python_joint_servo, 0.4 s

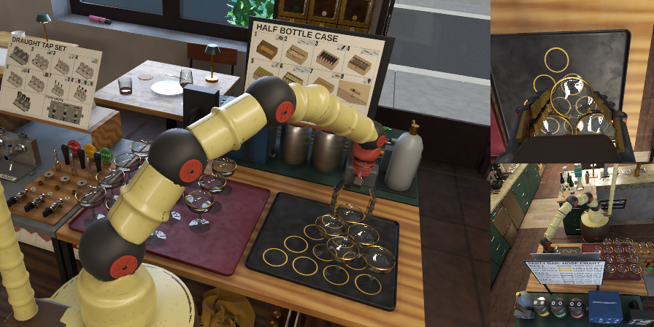R joints 44 41 19 60 0 59 -37, 570 -514 119, 0 0 -100, -11 -99 0, 89. Torso joints 259. Camera -522 -349 944, 83 14 -54, 21 -98 7
arm.servo_j([0.763, 0.711, 0.338, 1.054, 0.001, 1.031, -0.652])
arm.gripper.move(0.089)
torso.move(0.259)

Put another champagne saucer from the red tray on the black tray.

arm.servo_j([0.762, 0.714, 0.336, 1.050, 0.001, 1.034, -0.651])
arm.gripper.move(0.100)
